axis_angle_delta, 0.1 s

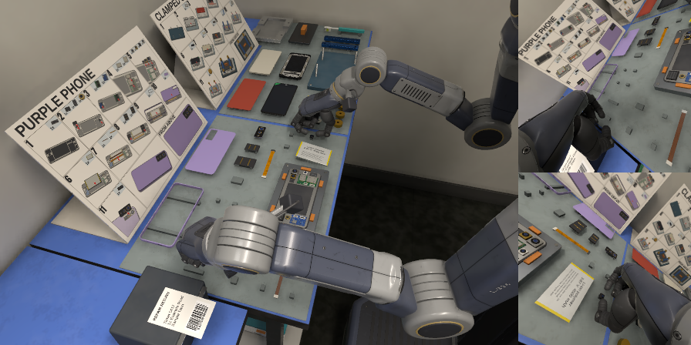R 460 -225 11, 0 0 -100, 100 1 0, 9, tips 17 29 107, 18 64 108, 7 43 74, -10 40 66, -21 39 60. L 532 233 71, 0 0 -100, -84 54 0, 7, tips 18 -31 107, 18 -63 108, 6 -44 74, -10 -40 66, -21 -39 60. Base. Camera 346 537 636, 23 -67 -71, -95 -30 -3

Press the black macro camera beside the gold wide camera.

right position: 0.0 0.1 -0.4; rotation: 0.01 0.16 -0.99 0.5; gripper: 1.0; thumb: 0.0 0.1 0.0; index: 0.0 0.0 0.0; middle: 0.0 0.0 0.0; ring: 0.0 0.0 0.0; little: -0.1 0.0 -0.1
left position: 0.0 0.0 0.0; gripper: 0.6; thumb: 0.0 0.0 -0.1; index: 0.0 0.0 0.0; middle: 0.0 0.0 0.0; ring: 0.0 0.0 0.0; little: 0.0 0.0 0.0
base: 0.0 0.0 0.0
